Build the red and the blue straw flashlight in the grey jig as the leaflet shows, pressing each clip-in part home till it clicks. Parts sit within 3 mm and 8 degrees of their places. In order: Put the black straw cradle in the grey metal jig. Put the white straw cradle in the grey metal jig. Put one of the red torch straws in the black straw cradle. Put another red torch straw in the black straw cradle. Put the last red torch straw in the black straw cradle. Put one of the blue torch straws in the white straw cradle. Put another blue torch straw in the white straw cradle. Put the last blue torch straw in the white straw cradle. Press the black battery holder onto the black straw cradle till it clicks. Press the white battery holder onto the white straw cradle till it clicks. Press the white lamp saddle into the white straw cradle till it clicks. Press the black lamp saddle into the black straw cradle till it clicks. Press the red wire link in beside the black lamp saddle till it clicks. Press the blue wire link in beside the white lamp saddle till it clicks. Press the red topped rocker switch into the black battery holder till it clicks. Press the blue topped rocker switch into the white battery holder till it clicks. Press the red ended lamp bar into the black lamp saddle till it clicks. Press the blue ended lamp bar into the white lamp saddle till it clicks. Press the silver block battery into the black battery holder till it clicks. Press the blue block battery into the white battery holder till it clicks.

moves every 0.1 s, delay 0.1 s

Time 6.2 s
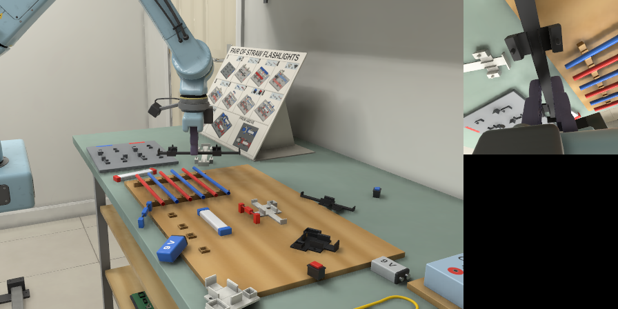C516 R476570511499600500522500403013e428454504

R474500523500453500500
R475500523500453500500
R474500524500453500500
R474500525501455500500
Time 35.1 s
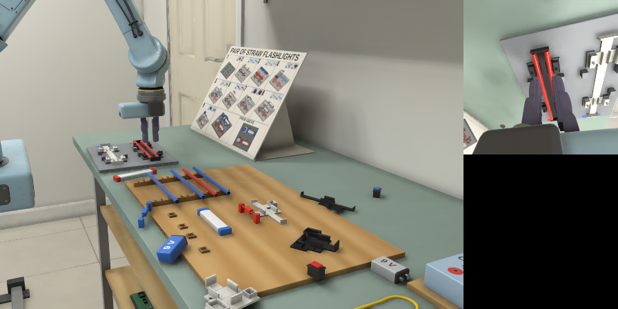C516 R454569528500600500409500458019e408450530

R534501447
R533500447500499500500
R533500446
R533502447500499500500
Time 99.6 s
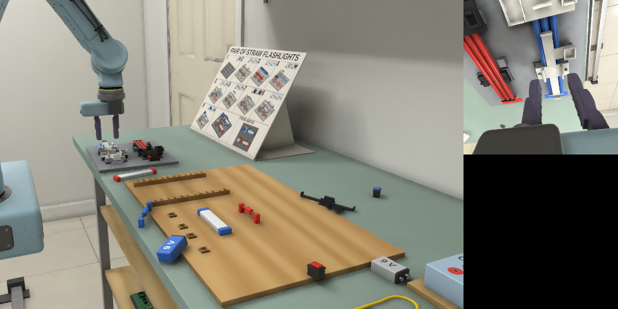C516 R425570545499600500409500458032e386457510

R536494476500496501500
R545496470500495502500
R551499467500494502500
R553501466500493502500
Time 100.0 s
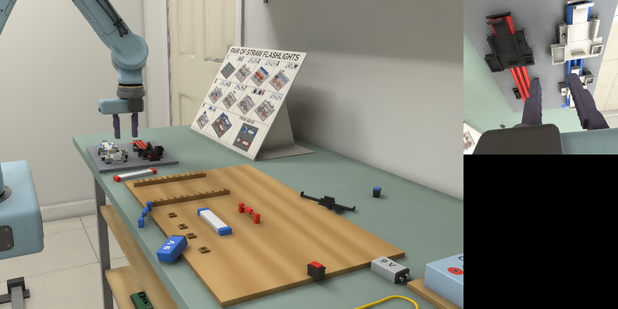C516 R443568534497600500413498451032e401455505

R553502464500492502500
R554501464500492502510
R554500464500492502500
R555500463500491502500e541508485
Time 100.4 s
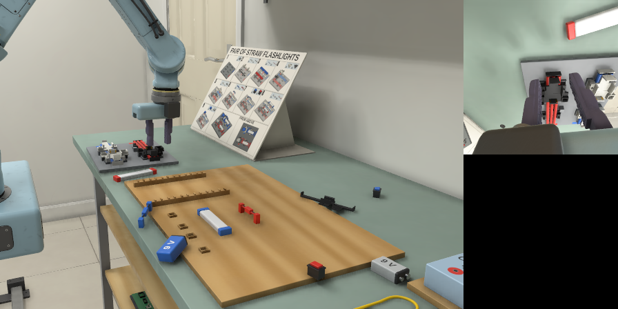C516 R467569518494600500419495441042e420456498

R556499462500491502500
R555499462500491502500
R556499462500491502500
R554500462499491503500
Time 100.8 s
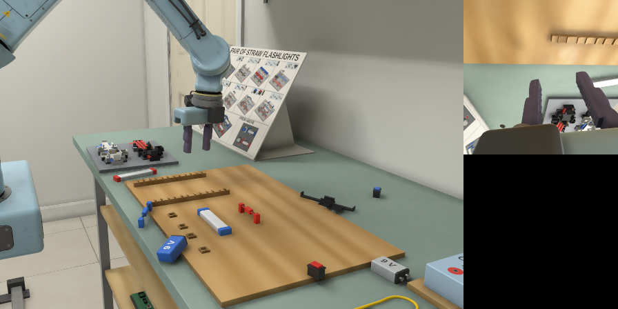C516 R488568504491600499427493432042e434459492

R554500463499491502500
R554501464499491502500
R554501464499491502500
R555501462499491502500
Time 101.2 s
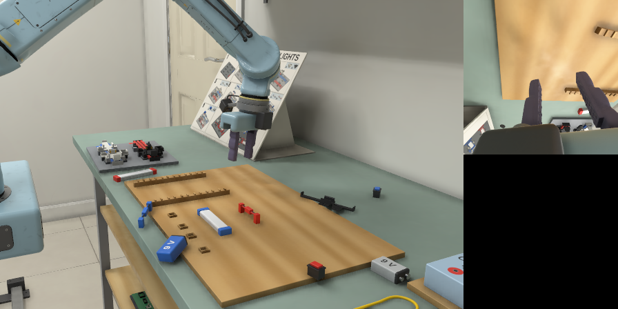C516 R515568486487599495439488421042e455470481

R554501463500492501500
R553502465500493501500
R548503467499495501500
R542504470499496501500
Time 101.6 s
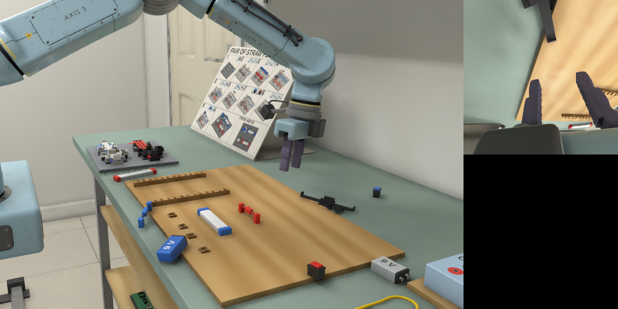C516 R537569470485599493448486415042e470485469

R534507477500497500500
R526511483500497500500
R516512490
R507510496
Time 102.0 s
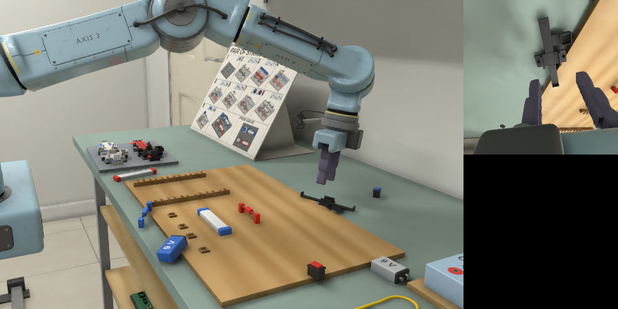C516 R548572463484598492452485413042e477497463

R503506499
hold
R500500500
hold
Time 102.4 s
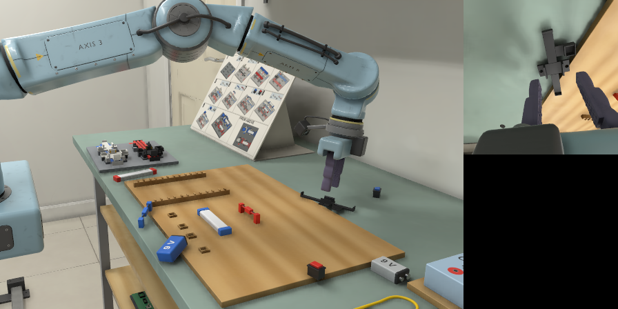C516 R550574462485599492452486413042e479502461

R500501500500500500494
R499504499500499500500
R498508499501499500500
R498509499501499499500
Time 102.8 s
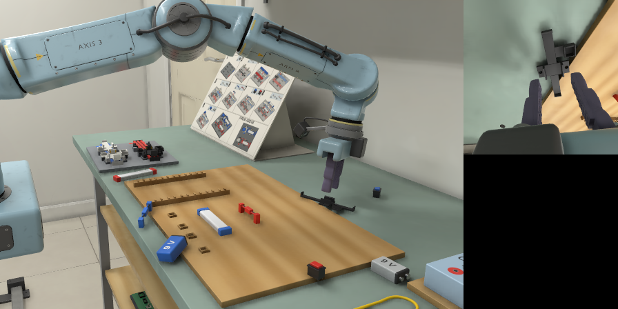C516 R549576462485599493453486413036e479501461

R498510499
R498508499
R499506498
R499503497
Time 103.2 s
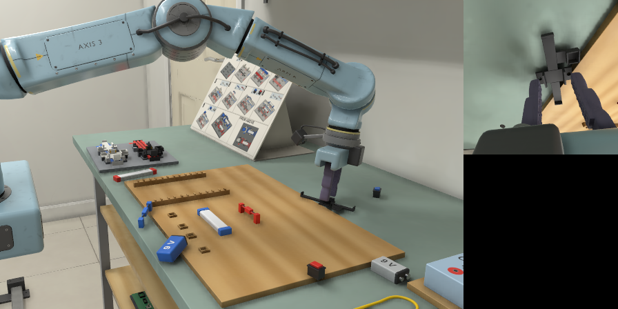C516 R549579461486599493453487413036e479501462

R499501498
hold
hold
R500500500500500500464
hold
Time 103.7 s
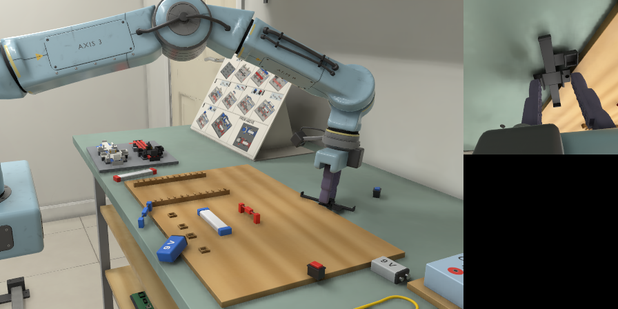C516 R548580461486599493453487413036e479501461

hold
hold
hold
hold
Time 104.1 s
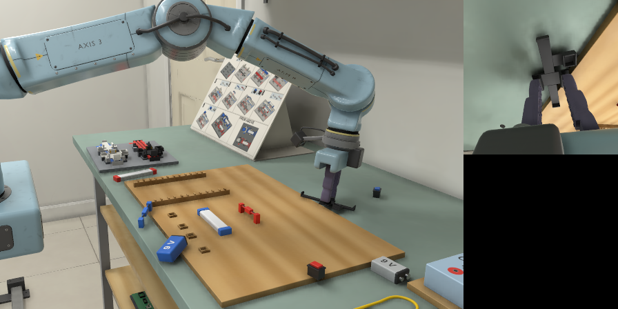C516 R548580461486599493453487413026e479501461

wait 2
R500497500
R499493499
R499489499
R499487501
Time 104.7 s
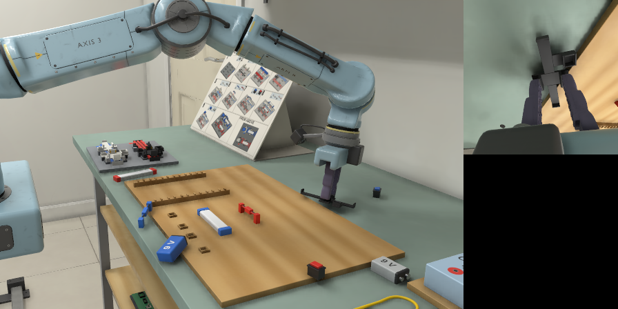C516 R548578461486599493453487413026e479500461

R495482505500501500500
R488478512500502500500
R474480524501503500500
R462486534501505499500
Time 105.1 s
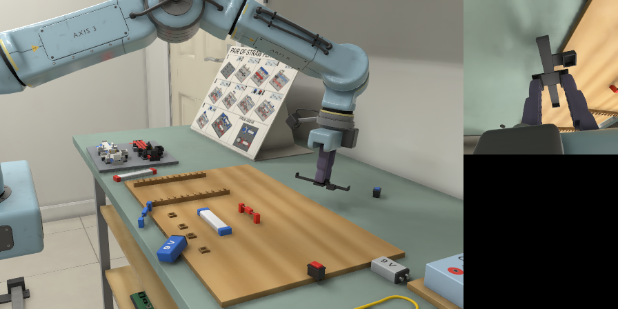C516 R542569466486599494451488414026e473489465

R455491539500506499500
R452495541500507499500
R454499541501508499500
R454499542501509498500
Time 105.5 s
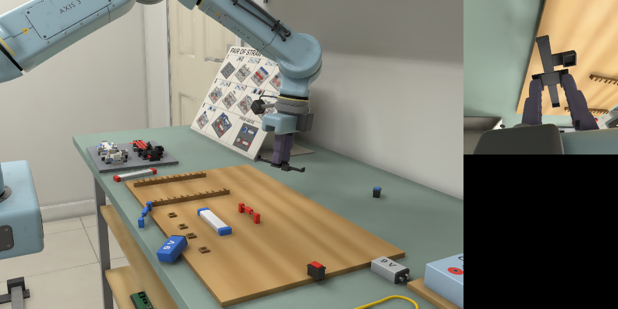C516 R525567481487599496443489419026e463476474

R455499542500509498500
R454499543500509498500
R453500543501510498500e463485528
R453500542501510498500e463487527
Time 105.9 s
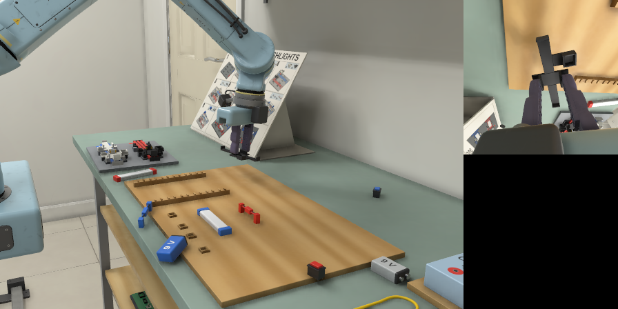C516 R502566502491600499430493429026e444465489

R453500543500510498500
R454500543500510498500
R454500543500510498500
R454500542500509498500
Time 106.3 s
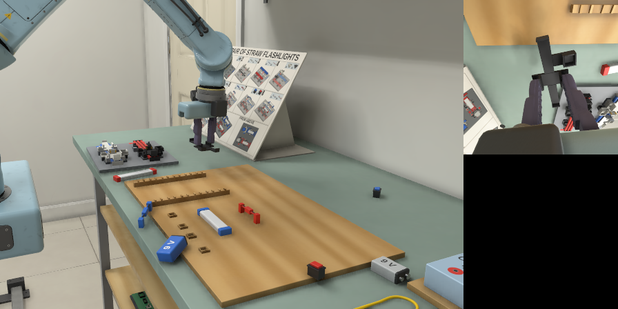C516 R485566518494600500421495439026e432462497

R456500542500509498500
R456500543500508498500
R455501543500508498500
R455502541500507498500
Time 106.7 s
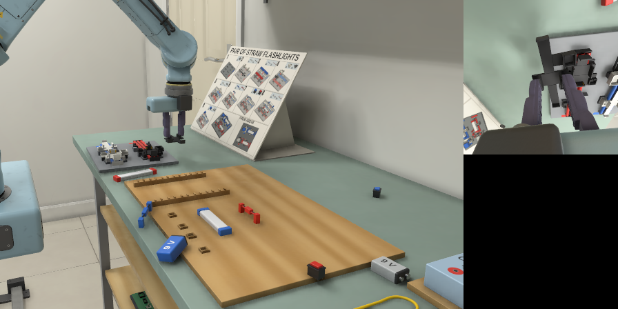C516 R463567538497600500413498451026e411461508

R459503538500506499500
R465504532500504499500
R471507526500503499500
R479509519500502499500
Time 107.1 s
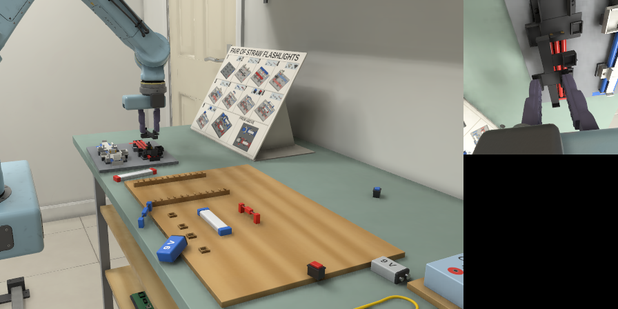C516 R447568552499600500410500457026e398464514

R489510512
R495509505501501500500
R498506501
hold
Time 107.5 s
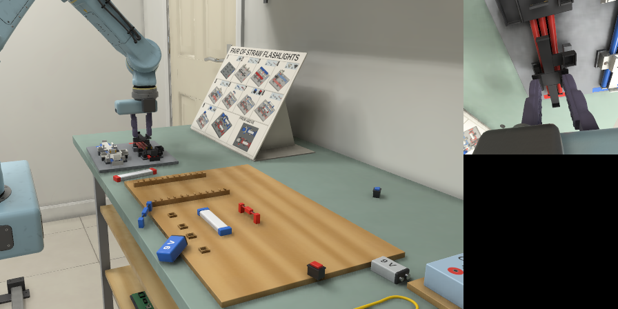C516 R444572555500600501409500459026e396466517

hold
hold
R500502500
R499504500499500501500
R499504500
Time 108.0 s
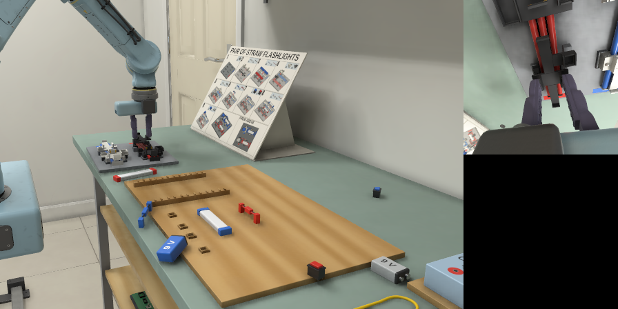C516 R443573556499600500409499459026e397467517

R499504500
R499504499
R500505500
R500504500
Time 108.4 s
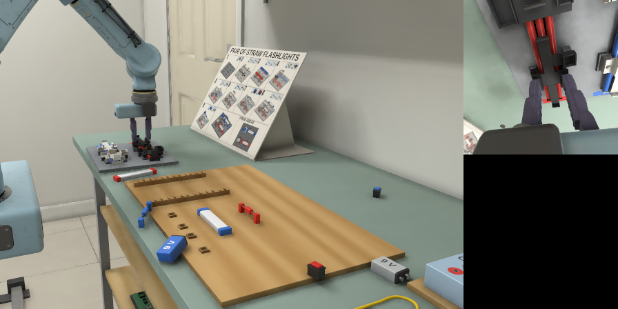C516 R443574556499600500409499459026e397468518

R500504500
R500504500
R500506500
hold
